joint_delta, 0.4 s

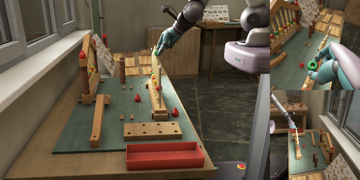R joints 36 21 47 135 87 -52 -2, 448 -77 289, 48 3 -88, 8 -100 1, 12, tips 15 27 124, 16 64 126, 7 45 62, -10 42 56, -22 42 51. Torso joints 731. Base. Camera 583 987 510, -2 -94 -35, -100 3 -3

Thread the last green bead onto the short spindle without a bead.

R472569471502428468568488t501513496i501487496m500500500r500499501l500500500
